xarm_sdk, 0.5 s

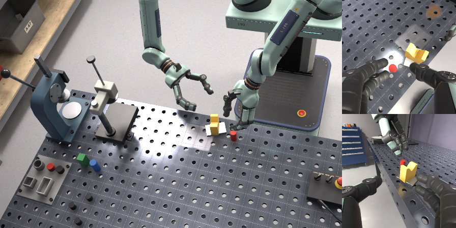R 628 -238 86, 44 84 -32, 88 -47 -1, 75, tips 0 -49 177, 15 48 178, -15 48 178. L 713 -82 110, 35 -36 -86, -69 -72 2, 46, tips 0 35 177, 15 -33 178, -15 -33 178. Camera 1543 216 1492, -48 -32 -82, -32 93 -17
right.set_servo_cartesian([628.2, -238.3, 85.8, -179.0, -71.6, 61.0])
right.set_gripper_position(416)
right.move_thumb(0.0, -49.1, 176.6)
right.move_index(15.2, 47.9, 178.0)
right.move_middle(-15.2, 47.9, 178.1)
left.set_servo_cartesian([713.0, -82.0, 110.3, 178.9, -30.3, -43.2])
left.set_gripper_position(254)
left.move_thumb(0.0, 34.9, 176.6)
left.move_index(15.2, -33.1, 178.2)
left.move_middle(-15.2, -33.1, 178.2)

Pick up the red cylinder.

right.set_servo_cartesian([632.4, -233.4, 90.2, -175.9, -71.3, 57.3])
right.set_gripper_position(415)
right.move_thumb(0.0, -49.5, 176.6)
right.move_index(15.2, 47.3, 177.9)
right.move_middle(-15.2, 47.3, 178.1)
left.set_servo_cartesian([722.5, -60.2, 92.8, 180.2, -32.5, -58.2])
left.set_gripper_position(255)
left.move_thumb(0.0, 34.7, 176.5)
left.move_index(15.2, -32.8, 177.9)
left.move_middle(-15.2, -33.4, 178.2)
